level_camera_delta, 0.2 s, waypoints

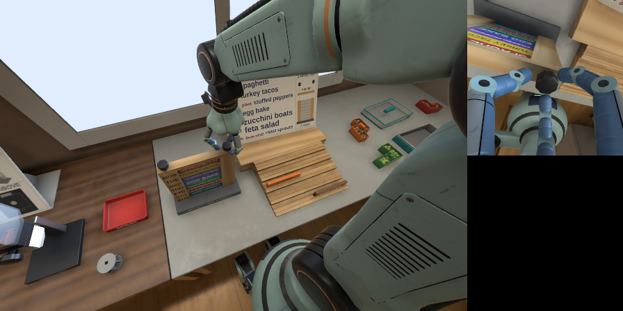R -21 417 330, 0 100 1, 99 0 14, 38, tips 0 -27 147, 23 13 146, -23 14 146. Base. Camera 692, 0 82 57, 100 0 0

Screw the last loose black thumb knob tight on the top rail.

R500499501500397499501t500501499i500500500m500500500 B499500500
